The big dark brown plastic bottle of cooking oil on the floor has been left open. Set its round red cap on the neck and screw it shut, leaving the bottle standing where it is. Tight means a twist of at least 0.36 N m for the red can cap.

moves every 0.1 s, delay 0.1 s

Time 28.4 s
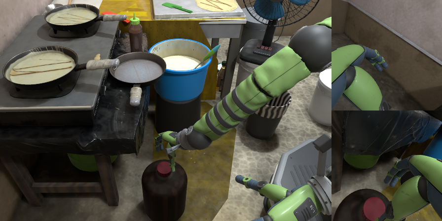C542 R501700407483599498451493587093t515486645i523595644m506595644e582574384 L530619316430558542555505584118t515527641i523390644m506390644e598499301

R520467506500488517500i500503500m500503500
R517469505500490514500
R511475503500493511500
R505484501
Rt500500499
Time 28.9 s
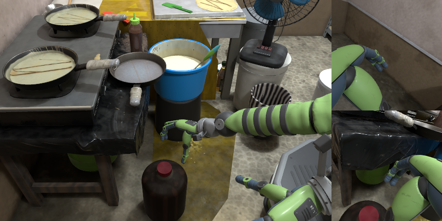C542 R507688409463593494440482578100t515483644i523598644m506598644e612587356 L530619316430558542555505584118t515527641i523390644m506390644e598499301

hold
hold
hold
hold
hold
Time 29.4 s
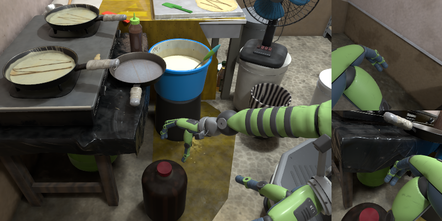C542 R507687408462592494440481578099t515483643i523598644m506598644e615590354 L530619316430558542555505584118t515527641i523390644m506390644e598499302

R500500500
hold
hold
hold
hold
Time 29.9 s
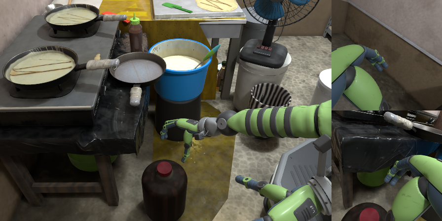C542 R507687408462592494440481578099t515483643i523598644m506598644e615590354 L530619316430558542555505584118t515527641i523390644m506390644e598499301

done
